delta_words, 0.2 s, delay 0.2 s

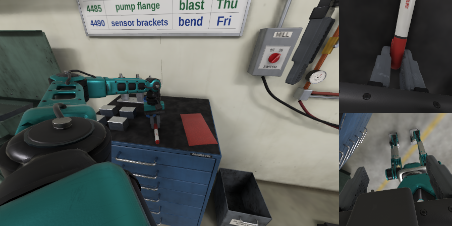R 208 44 136, 0 100 0, 57 0 -82, 94. L -72 388 525, 2 99 -12, -99 0 -17, 19. Camera 403, 0 51 86, 100 0 0

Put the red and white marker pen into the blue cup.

R right 0 L right 1 up 12 tipaway 1 close 19
